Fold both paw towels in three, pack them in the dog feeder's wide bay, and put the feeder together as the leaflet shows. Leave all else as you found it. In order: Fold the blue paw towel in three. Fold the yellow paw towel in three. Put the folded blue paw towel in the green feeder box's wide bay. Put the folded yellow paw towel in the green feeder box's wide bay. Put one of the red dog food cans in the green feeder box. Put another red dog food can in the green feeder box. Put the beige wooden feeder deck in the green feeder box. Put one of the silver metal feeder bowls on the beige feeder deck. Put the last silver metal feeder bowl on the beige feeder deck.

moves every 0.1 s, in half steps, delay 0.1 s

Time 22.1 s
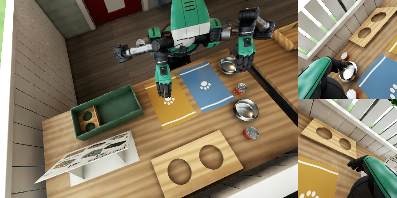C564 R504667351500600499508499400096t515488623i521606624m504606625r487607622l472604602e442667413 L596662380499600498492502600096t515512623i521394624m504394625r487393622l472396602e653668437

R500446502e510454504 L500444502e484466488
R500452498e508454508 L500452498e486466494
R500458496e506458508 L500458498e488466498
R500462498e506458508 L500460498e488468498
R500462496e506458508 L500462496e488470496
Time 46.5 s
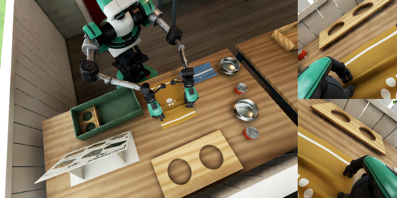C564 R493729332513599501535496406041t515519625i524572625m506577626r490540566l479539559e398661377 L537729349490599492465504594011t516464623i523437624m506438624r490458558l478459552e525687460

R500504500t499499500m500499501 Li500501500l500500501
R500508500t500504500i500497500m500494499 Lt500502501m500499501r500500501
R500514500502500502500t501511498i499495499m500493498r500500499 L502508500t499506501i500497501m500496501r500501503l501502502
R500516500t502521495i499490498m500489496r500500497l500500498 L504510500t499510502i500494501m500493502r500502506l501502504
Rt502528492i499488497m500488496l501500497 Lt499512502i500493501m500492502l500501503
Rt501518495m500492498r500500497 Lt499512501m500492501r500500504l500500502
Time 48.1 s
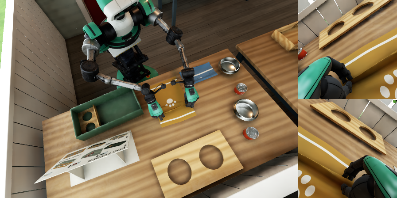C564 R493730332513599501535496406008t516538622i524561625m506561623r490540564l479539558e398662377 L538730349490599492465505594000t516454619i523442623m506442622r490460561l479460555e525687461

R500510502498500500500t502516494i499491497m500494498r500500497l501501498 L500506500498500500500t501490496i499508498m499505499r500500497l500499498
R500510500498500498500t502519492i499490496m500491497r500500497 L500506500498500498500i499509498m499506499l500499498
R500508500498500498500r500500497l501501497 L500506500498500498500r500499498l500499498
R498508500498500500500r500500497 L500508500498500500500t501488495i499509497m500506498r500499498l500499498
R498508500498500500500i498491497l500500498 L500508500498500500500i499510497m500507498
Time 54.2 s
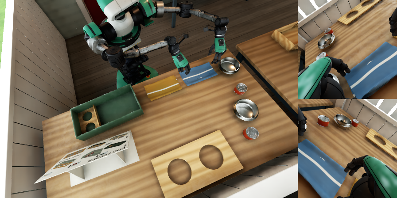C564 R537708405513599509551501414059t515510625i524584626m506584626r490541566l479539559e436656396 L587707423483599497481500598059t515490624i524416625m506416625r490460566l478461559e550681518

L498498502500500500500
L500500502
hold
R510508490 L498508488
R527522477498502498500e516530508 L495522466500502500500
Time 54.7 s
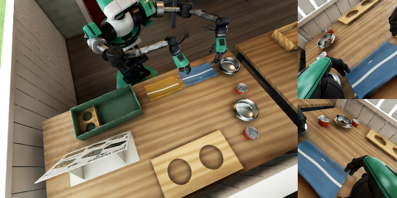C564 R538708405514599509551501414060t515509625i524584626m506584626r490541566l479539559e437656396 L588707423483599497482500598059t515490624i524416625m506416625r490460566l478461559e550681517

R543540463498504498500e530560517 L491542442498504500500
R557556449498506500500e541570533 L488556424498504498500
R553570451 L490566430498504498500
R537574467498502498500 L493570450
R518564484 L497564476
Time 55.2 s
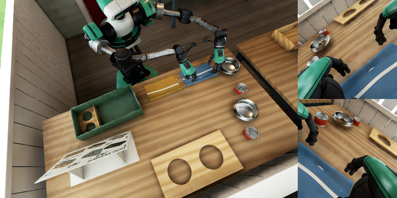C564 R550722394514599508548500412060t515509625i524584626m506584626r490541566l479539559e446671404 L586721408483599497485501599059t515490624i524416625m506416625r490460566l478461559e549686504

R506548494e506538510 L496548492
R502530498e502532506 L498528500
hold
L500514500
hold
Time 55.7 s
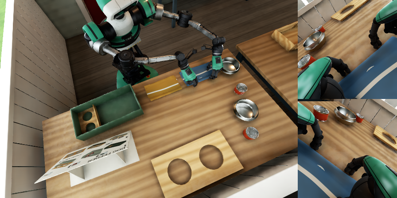C564 R551729393515599507548499412060t515509624i524584626m506585625r490541566l479539559e447676406 L585728406484599496485502599059t514490624i524416625m506416625r490460566l478461559e548688503

Lt502501501
R500514502t500502500 L500514502t501496500i500501500m500500501
R498514504500502500500t500509500i500497500m500496500r500500499l500500499 L500514504t501491500i500504500m500503500r500500499l500500499
R498514506t500515499i500494500m500493500r500500497l500500497 L500514506498500502500t502485499i499507500m500506499r500500497l501500497
R498514506t501523497i499489499m499487498l501500497 L500514508t502477497i499511499m500511498
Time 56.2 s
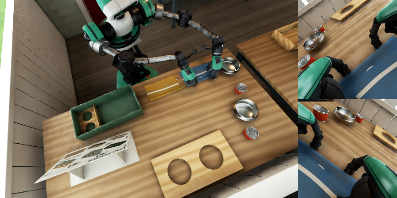C564 R551729393516599507548498412054t516514624i524582626m507583625r490541565l478539558e446676405 L585728406484599496485502599053t514487624i524420625m506418625r490460565l478461558e548688503

R500514504t501523496i499489499m499488498r500500497 L500514506t502477496i499510499m500511498r500500497
R500514504t501523495i499487498m499486498r500500497l501501498 L500514504t502476495i499512498m500512498r500500497l501500498
R498510504t501516496i500489498m500488499l501501498 L500510504t501483496i500511499m500511499l500500498
R496508506500500500500t500507499r499500497l500500498 L500508508500500500500t500492499i500507499m500508500r500500497l500500498
R496508508i500495499m500493500r499500497l500500498 L500508510t500496499i500506499m500507500r500499497l500500498
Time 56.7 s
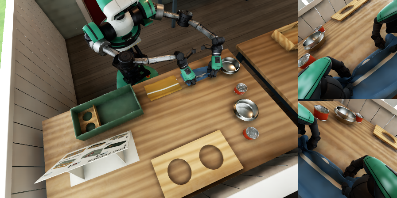C564 R550730394516599506548497412008t517543619i523565623m506566622r490541561l479540555e446676404 L585729407484599495485503599007t517457619i523436624m506434622r490460560l479461555e548689506

R496506508t499496502i500498500m500497501l500500498 L500508512500500500500t499502502i500503500m500503501l500499498
R496506508500500502500t499496502i500499501m500499502r500501497l500501498 L500508510t499503502i500501500r500499498l500499498
R496506508t499494502i500501501l500501498 L500508510t499506503i500500501m500500502r500499498l500499498
R496508508t500501500i500498500m500497501 L500508510t500501501i500502500m499503501
R496508508i500497500r500501499l500501499 L500508512r500499499l500499499
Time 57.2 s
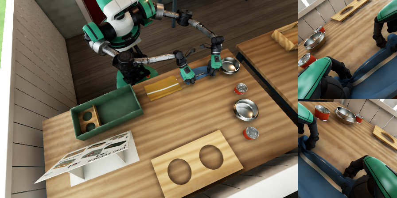C564 R549730396516599505548497412010t516539621i523563624m506565623r490541557l478541551e445676404 L584729409485599494485504599008t516460621i523438624m506435623r490459557l478459552e548689508

R496508510t501510497i499493499m499492499r500502499 L500510512t500493498i500506499m499507499r499498499
R496508510500500500500t501512495i499492498m499492498 L502510510500500502500t501488496i499508498m500508498
R496508508t501512495i499492497m500492498 L502510510t501487495i499508498m500509498e502496514
R496508506498500500500t501511496i499492498m500493499 L500510512498500500500i499509497
R496506506498500500500 L500510510498500500500t501487495m500509498
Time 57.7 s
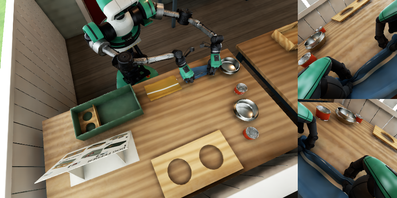C564 R549730398517598504548496412000t517545620i523559624m506559622r490543556l478542551e445676403 L584729411485599492485505599002t517457621i523439624m506439623r490457556l478459551e549689510

R498508504498500500500t500511495 L500510508i499510497
R498508502498500500500t500513495i499490497m499492498 L502510506498500500500
R498508502498500500500 Lt501486494i498511497m499509497
R498508502498502500500m500492497 Lm499510497
R498506500t501514494i499489496m500491497 L502508504500500502500t501485493i498512496m499510496
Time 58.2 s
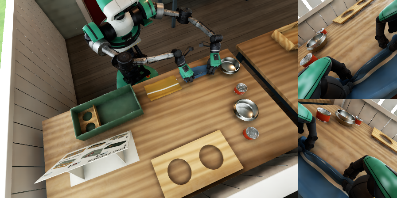C564 R549729398518598501548492412000t517545621i523559625m506557623r490543556l478542551e444676402 L584729411485598489485509599001t517457621i524440625m506441624r490457556l478459551e549689513

R498502500 L502504504
R500500500 L502502504t501484493m499510496
R500498500t500515493i498488496 L502500504
hold
Rm499491496 Li498512496
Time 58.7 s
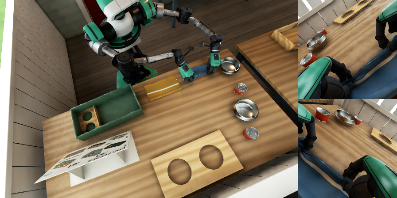C564 R549729398518598501547492412000t518545621i524559625m506556624r490543556l478542551e444675402 L584729412485598489485509599000t517457622i524441625m506443624r490457556l478459551e549689514

Rt499509497i498492498m500494498r500500499
Rt499503499i499495498m500498499 Lt501483493m500509496
R498498502m500498499 L500498502
R498480508t499504499i499494498m500497499 L496480510i497512496
R496456518 L492458518t501482492i497513496m499509496
R493434526 L487436524t500484493i498511496
R491424530 L485422526t500490496i499508497m499505498
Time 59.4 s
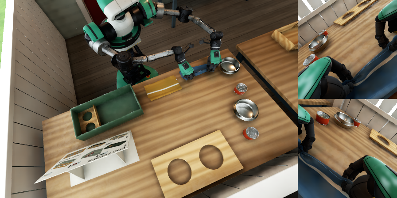C564 R548723401518598501547492412000t517543622i524558625m506555624r490543556l478542551e444673402 L583723414485598489485509599000t517457622i523441625m506444624r490457556l478459551e549688516

R491412528 L487410524t499493498i499506498m500503499r500500499l500499499
R489406524500498500500t499506498 L486404522t499491497i498507498m500505498
R472408511500496500500 L468408511502498500500t499492497m500504498
R450418493502494502500t499507497i499494498m500497498 L446418499502494500500i499506498e504472506
R425440472502492502500t500509497i499493498m500495498 L420442480502492500500e502480502
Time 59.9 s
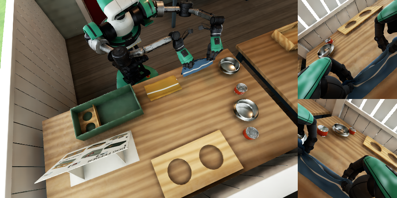C564 R543699406518598501549492413000t517543622i524558625m506555624r490543556l478542551e442662400 L577699419485598489484509598000t517458623i523442625m506444624r490457555l478458550e550681521

R409464458502492502500t500512495i498492497m500494497 L405464468504490500500t500489496i499508497m500505498e502488492
R403476452502490502500t500514494i498491497m499493497 L397478464504490502500t500487495i499509497m500506498
R401480450504488502500t500517493i498489496m499492496 L397478464502490502500t501484494i498510497m500507497
R401478452504488502500t501519491i498488495m499491495 L397476464502490502500t501482492i498511496m500508496
R401478452502490502500 L397476464502490502500t501479490i498512495m499510495
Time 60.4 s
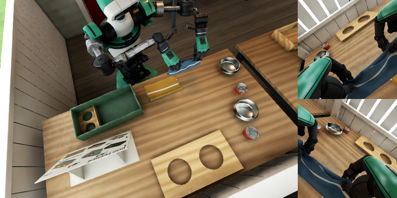C564 R516690394517598505557494418000t517544622i524557625m506555624r490543556l478542551e414659382 L549689410485598490474506596000t517458623i523443625m506444624r490457555l478458550e551677516

R401478452502490504500 L397476464502490500500i498513495
R401480452502490504500 L397478464502490500500
R403480452504490502500 L397478464502490500500e492482432
R403478452504488502500 L397478464502490500500e488478428
R401478452502488504500 L397476466502490502500e482476422
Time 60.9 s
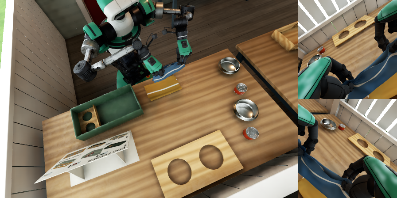C564 R490683381515598508564496424000t517544622i523558625m506555624r490543556l478542551e386660377 L521683400486599491465504594000t517458623i524443625m505446624r490457555l478458550e549674499

R401480452502490504500t500516493i498489496m499492496 L397478466502490502500
R403478452502490502500t501518492i498488496 L399476464502490500500
R403478454502490502500t501519491m500491495 L399476464502490500500
R403476454502490504500t501517493i498489496m500492496 L397476464502490500500t501481492i497512496m500508496
R407478456502490504500t501518492i498488495m500491496 L401478466502490502500t501480491i497512495e448462423
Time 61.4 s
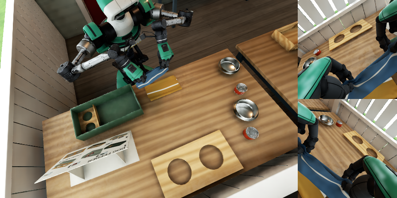C564 R464678369512599511571499430000t517544622i523557625m506554624r490543556l478542551e362663382 L493677390486599492456501590000t517458623i524443625m505446624r490457555l478458550e540667476

R421482462502490502500t500517492m499492496 L417482470502492502500t500486495i498509497m500506498e451466437
R439486471t499510496i499492497m500495498 L436486479500494500500t500488496i498508497m500505498
R466490483502496502500t499506498i499494498m500497499 L464492489500496500500t500492497i499506498m500503499
Lt500491497i499507498m500504498
hold
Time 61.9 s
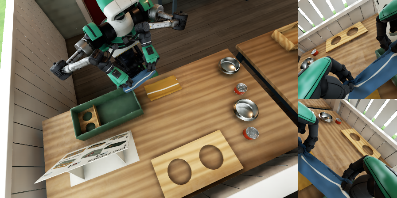C564 R451675362511599513575501434000t517543623i524557625m506555625r490543556l478542551e352664386 L479674385486599493452500588000t517458624i524443626m506445624r490457555l478458550e531662465

L502500500
hold
R498500500 B500497493
B501492479
B503485462
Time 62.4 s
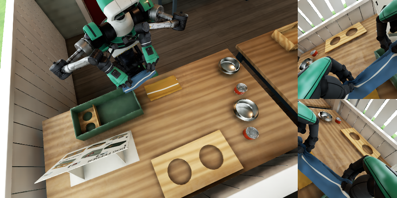C564 R447674361510599513573501432000t517543623i523557625m506555625r490543556l478542551e348664387 L476674383485599493454500589000t517459624i524444626m506445624r490457555l478458550e529662461

B504479448
B503476440
B503476439
B503479445
B503484458
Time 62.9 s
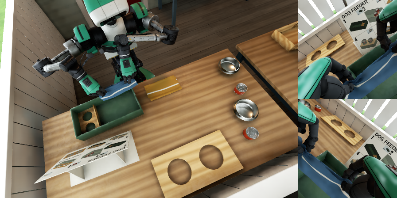C564 R408675350513599510558501418000t517543623i523557625m506555625r490543556l478542551e318664396 L441674366484599496474500596000t517459624i524444626m506446624r490457555l478458550e510662432

B501491476
hold
hold
hold
hold
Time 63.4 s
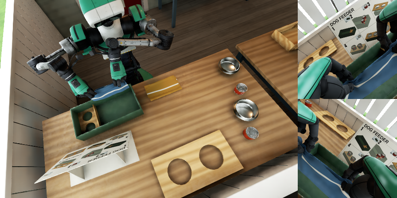C564 R401674350513599510554501416000t517543623i523557625m506555625r490543556l478542551e312664399 L434674364484599497478500597000t517459624i524444626m506446624r490457555l478458550e506662426

hold
hold
hold
hold
hold
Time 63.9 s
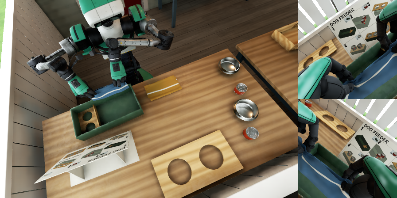C564 R400675350514599510554501416000t517543623i523557625m506555625r490543556l478542551e312664399 L434674364484599497478500597000t517459624i524444626m506446624r490457555l478458550e506662426

hold
hold
R494524498 L494524500
R490552496498498500500 L488550500500498500500
R488576498 L486576502
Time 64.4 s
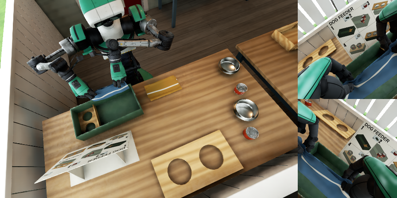C564 R399680349513599509555500416000t517543623i523557625m506555625r490543556l478542551e310666401 L433680364484599497477500597000t517459624i524444626m506446624r490457555l478458550e506664426

R488588502 L488588504500498500500
R492592506 L494594506
R496590506 L498590508e514540510
R502584496 L502584498e512534510
R506574486 L506574486e508532508
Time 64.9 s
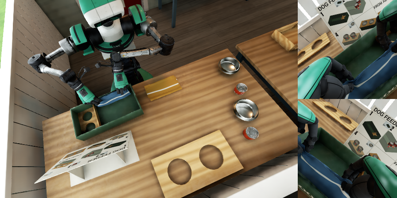C564 R398704349513599509555500417000t517543623i523557625m506555625r490543556l478542551e305671407 L431703364484599496476500597000t517459624i524444626m506446624r490457555l478458550e508676428

R511566474t499509497i499493498m500496498 L513566474e506530506
R515558466t499507497i499494498 L515558468e504524504
R517548462t499509497i499493498 L517548464t499489496i498507497
R519538460t500512495i498492497m499494497 L519538460t500486495i498509497m500506498l501501501
R519530460t500514494i498491496m499493496 L519530460t500484493i498510496m500507497
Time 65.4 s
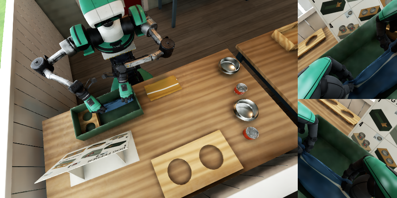C564 R402718340513599509556501417000t517543623i524557626m506555625r490543556l478542551e310675401 L435718355484599497476499597000t517458624i524443626m506446624r490457555l478458550e509682428

R517522462t500515494i498490496 L517522462t500483493
R511510474t500510496i499492497m500495497r500499502l500499501 L511510474t499488495i498508497m500505497r500501502l500501501
R504504486t499499499i500498499m500501499r500498506l501499503 L506504486t498498499i499503499m500500499r500501504l501501503
R502500494t498491501i500502500m501505501r500497507l501498507 L504500494t498507501i499497500m500494501r500502508l501503506
R502500494r500499507l500499505e502494498 L502500496t498506501i500499500m500496501r500501505l501502507
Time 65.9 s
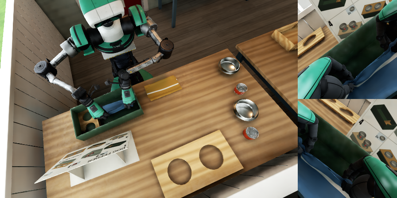C564 R404722334513599509555500417001t516541623i524557625m506556624r490541561l479540554e314677397 L438721349484599496476500597001t516460624i524443626m506444624r490459560l479460554e508683428

R502500494t498487501i500507500m500508501 L502500494t498511500i500493500m500491501
R504500494t499495501i500503500m500504500r500500503l500500502 L502500494t499504500i500498500m500498500r500500502
R504500494t500494500i500506500m500506500 L502502494t500507500i500493500m500494500r500500502l500500501
R504500494t500498500i500503500m500503500 L502500494t500501500i500498500m500499500r500500502
R502498494t500494500i500506500m500506500l500500501 L502500494t500506500i500493500m500493500r500500502
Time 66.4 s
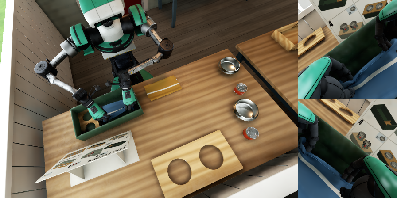C564 R405722332513599509555500417020t515530624i524564625m506565625r490540566l478540558e315676396 L439722347484599496476500597018t515470625i524436626m506436625r490459564l478461559e507683428

R502500494t500497500i500502500m500502500 L504498494t500501500i500499500m500499500
R502500494t500494500i500506500m500506500 L504500494t500507500i500494500m500494500
R502496494 L502496494i500495500m500495500
R502476498 L500476498t500505500
R500452504 L498450504
